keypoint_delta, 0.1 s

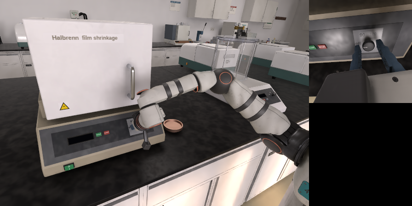R -68 419 633, -36 64 67, 80 -16 58, 40. Camera 559, 2 43 90, 100 -5 0

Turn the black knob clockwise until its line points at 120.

R500503504504499503497501498
